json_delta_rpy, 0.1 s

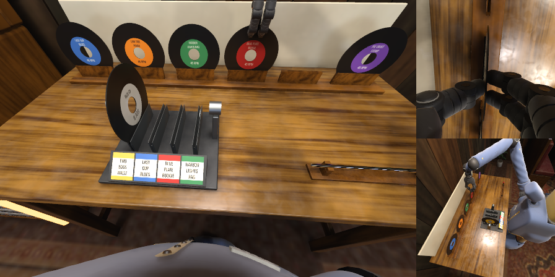R 698 -56 965, 0 0 -100, -100 -8 0, 0, tips 0 -10 175, 15 9 177, -15 9 177. Base. Head 8 50. Camera 131 8 1116, 63 9 -77, 14 -99 0

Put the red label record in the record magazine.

{"arm": {"position": {"x": 0.0, "y": 0.0, "z": 3.0}}}
